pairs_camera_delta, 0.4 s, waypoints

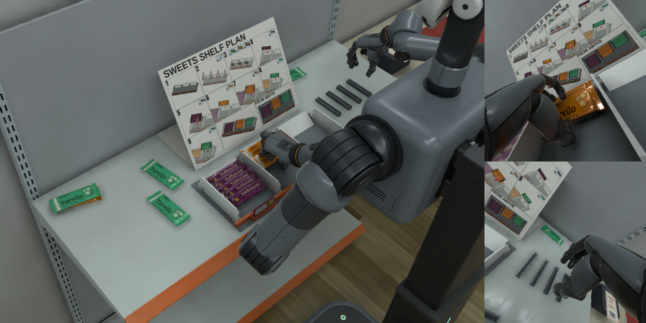R 361 -284 1715, -3 68 73, -66 -56 50, 42, tips 17 17 124, 26 76 125, 6 76 125, -13 40 67. L 81 -16 1626, -28 39 88, 71 70 -8, 24, tips 16 -18 108, 26 -74 108, 6 -45 63, -13 -42 57. Base. Camera 1194, 3 -69 -73

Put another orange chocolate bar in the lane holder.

R: position x=-1 y=+0 z=-1 grip=+1 thumb thumb_x=+0 thumb_y=+0 thumb_z=+0 index index_x=+1 index_y=+0 index_z=+0 middle middle_x=+0 middle_y=+0 middle_z=+0 ring ring_x=+0 ring_y=+0 ring_z=-1 | L: position x=+0 y=+3 z=+3 rotation rx=+0.0 ry=+0.1 rz=+0.0 grip=-15 thumb thumb_x=+1 thumb_y=-8 thumb_z=-2 index index_x=+0 index_y=+6 index_z=-2 middle middle_x=+0 middle_y=+0 middle_z=+0 ring ring_x=+0 ring_y=+1 ring_z=+1 | base forward=+0 left=+0 turn_left=+0.0
